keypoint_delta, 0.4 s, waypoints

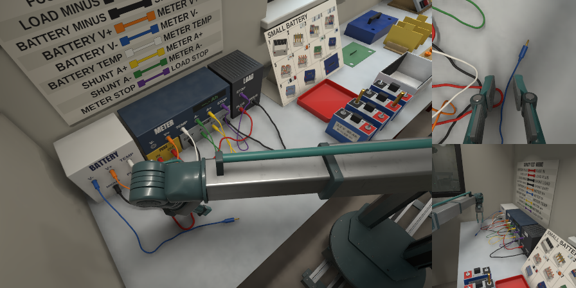R -75 588 244, 31 93 20, 57 -2 -82, 26. Base. Camera 700, -5 80 60, 100 6 0

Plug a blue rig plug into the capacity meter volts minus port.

R553505503529499478501498465 B501500500
